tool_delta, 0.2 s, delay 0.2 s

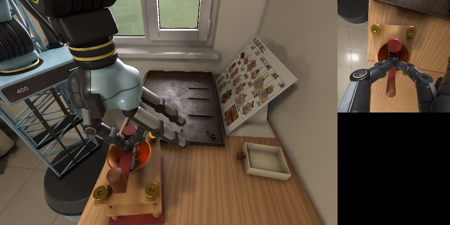R -103 271 227, 2 100 0, 100 -2 4, 8, tips 0 -16 176, 30 124 157, 0 15 178, -30 122 159. Camera 1364, -2 66 75, 100 3 0

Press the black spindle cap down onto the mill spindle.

R501500497500500500502t500499501i500501500m500500500r500503497
